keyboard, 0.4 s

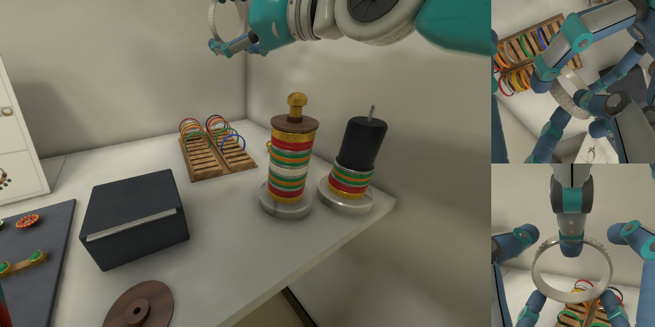R -24 -36 376, -71 -1 71, 49 71 50, 78, tips 0 -45 123, 46 0 123, 0 46 123, -46 0 123. L -28 -70 378, 0 100 0, 73 0 -69, 7, tips 0 10 123, 80 0 120, 0 -11 123, -80 0 120. Base. Head 34 31. Camera 1064, 0 52 85, 100 0 0

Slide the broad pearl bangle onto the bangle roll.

R> x19 thumb 0 12 0 index -12 0 0 middle 0 -12 0 ring 12 0 0 L> x7
